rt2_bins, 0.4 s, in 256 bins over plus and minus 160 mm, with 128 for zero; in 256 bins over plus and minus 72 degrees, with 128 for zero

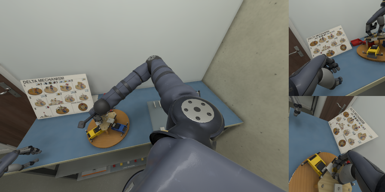R 501 -163 127, 0 0 -100, 100 2 0, 12, tips 14 32 125, 24 59 125, 6 59 125, -10 41 65, -21 39 58. L 612 143 101, -1 -47 -88, -68 65 -34, 20, tips 15 -30 124, 21 -64 126, 4 -64 125, -12 -65 122, -27 -67 110. Base. Head -55 46. Camera 96 -66 661, 40 -57 -72, -82 -57 0

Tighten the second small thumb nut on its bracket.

0 128 128 127 128 128 108 255 129 132 125 127 125 126 128 125 126 128 128 126 129 129 126 128 128 128 128 128 128 203 128 128 128 128 128 128 128 128 128 128 128 128 128 128 128 128 128 128 128 128
